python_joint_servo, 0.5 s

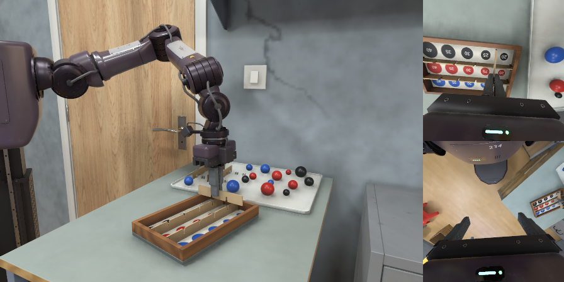R joints 158 11 -119 84 80 115 -42, 306 17 470, 0 0 -100, 0 100 0, 110. L joints -11 113 -8 98 -64 17 126, 404 533 65, 6 2 -100, -39 92 0, 2. Torso joints 735. Base. Camera 1013 221 336, -88 43 -21, 44 90 1
right.servo_j([2.754, 0.191, -2.070, 1.458, 1.392, 2.006, -0.741])
right.gripper.move(0.110)
left.servo_j([-0.191, 1.965, -0.141, 1.702, -1.120, 0.304, 2.198])
left.gripper.move(0.002)
torso.move(0.735)
base.move(0.000, 0.000, 0.000)

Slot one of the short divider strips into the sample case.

left.servo_j([-0.213, 1.960, -0.131, 1.697, -1.110, 0.297, 2.199])
left.gripper.move(0.000)
